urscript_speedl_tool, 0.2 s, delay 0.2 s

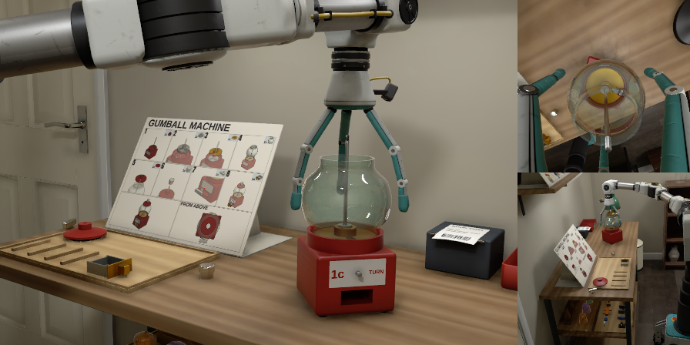R 142 186 939, 0 100 -1, -4 -1 -100, 172, tips 0 -89 199, 81 47 200, -81 48 199. Base. Camera 359, 0 15 99, 100 0 0

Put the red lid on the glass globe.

speedl(in_tool([0.000, 0.004, -0.031, 0.00, 0.00, 0.00]), a=5)
rq_move(0)
set_thumb([0.000, 0.000, 0.000])
set_index([0.000, 0.000, 0.000])
set_middle([0.000, 0.000, 0.000])
set_base([0.000, 0.000, 0.00])
